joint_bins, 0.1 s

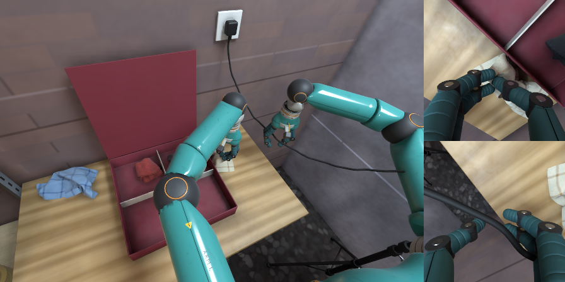R joints 125 63 -77 86 101 -95 -7, 582 -179 872, 0 0 -100, 52 86 0, 24, tips 0 -21 146, 12 20 147, -12 20 147. L joints 126 36 -75 63 95 -95 -83, 615 20 846, 0 0 -100, 75 66 0, 0, tips 0 7 143, 12 -7 145, -12 -6 145. Torso joints 307. Base. Camera 232 289 1447, 57 -32 -75, -40 -91 8

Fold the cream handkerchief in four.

128 127 128 128 128 129 138 48 128 128 128 128 128 128 128 128 128 128 131 129 129 128 127 140 0 128 128 128 128 128 128 128 128 128 128 128 128 128
